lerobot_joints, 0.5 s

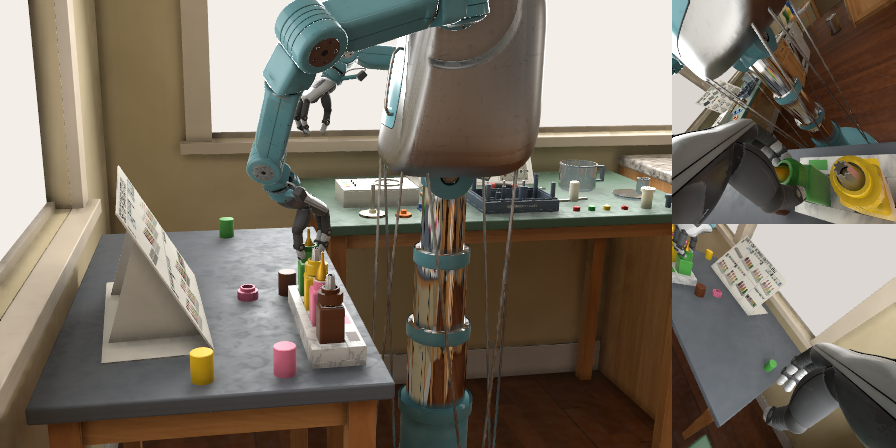R joints -37 52 35 114 80 -62 -34, 299 -449 278, 0 0 -100, 87 50 0, 35, tips 16 22 124, 21 72 126, 4 72 125. L joints 81 33 -139 90 -38 36 63, 286 181 127, 0 0 -100, 65 76 0, 34, tips 16 -18 124, 21 -68 125, 3 -68 125. Torso joints 575. Base. Camera 233 1664 588, 0 -96 -26, -100 -1 1
{"right_j1.pos": -37.1, "right_j2.pos": 52.1, "right_j3.pos": 35.5, "right_j4.pos": 114.1, "right_j5.pos": 79.9, "right_j6.pos": -62.5, "right_j7.pos": -34.1, "right_grip.pos": 36, "right_thumb_x.pos": 15.6, "right_thumb_y.pos": 21.9, "right_thumb_z.pos": 124.5, "right_index_x.pos": 21.2, "right_index_y.pos": 71.7, "right_index_z.pos": 125.7, "right_middle_x.pos": 4.4, "right_middle_y.pos": 72.2, "right_middle_z.pos": 125.5, "left_j1.pos": 80.6, "left_j2.pos": 32.8, "left_j3.pos": -139.0, "left_j4.pos": 89.7, "left_j5.pos": -38.4, "left_j6.pos": 36.3, "left_j7.pos": 62.8, "left_grip.pos": 36, "left_thumb_x.pos": 15.5, "left_thumb_y.pos": -18.4, "left_thumb_z.pos": 124.1, "left_index_x.pos": 20.7, "left_index_y.pos": -68.0, "left_index_z.pos": 125.5, "left_middle_x.pos": 3.1, "left_middle_y.pos": -67.7, "left_middle_z.pos": 124.7, "t1.pos": 575.1, "forward.pos": 0.0, "left.pos": 0.0, "turn_left.pos": 0.0}

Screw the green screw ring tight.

{"right_j1.pos": -37.2, "right_j2.pos": 52.1, "right_j3.pos": 35.5, "right_j4.pos": 114.2, "right_j5.pos": 79.9, "right_j6.pos": -62.5, "right_j7.pos": -34.1, "right_grip.pos": 37, "right_thumb_x.pos": 15.8, "right_thumb_y.pos": 21.1, "right_thumb_z.pos": 124.4, "right_index_x.pos": 21.2, "right_index_y.pos": 71.7, "right_index_z.pos": 125.7, "right_middle_x.pos": 4.4, "right_middle_y.pos": 72.2, "right_middle_z.pos": 125.5, "left_j1.pos": 73.8, "left_j2.pos": 21.0, "left_j3.pos": -126.6, "left_j4.pos": 80.8, "left_j5.pos": -68.4, "left_j6.pos": 70.2, "left_j7.pos": 42.7, "left_grip.pos": 20, "left_thumb_x.pos": 15.5, "left_thumb_y.pos": -44.4, "left_thumb_z.pos": 118.1, "left_index_x.pos": 19.9, "left_index_y.pos": -48.9, "left_index_z.pos": 119.5, "left_middle_x.pos": 4.5, "left_middle_y.pos": -60.5, "left_middle_z.pos": 122.0, "t1.pos": 575.0, "forward.pos": 0.0, "left.pos": 0.0, "turn_left.pos": 0.0}
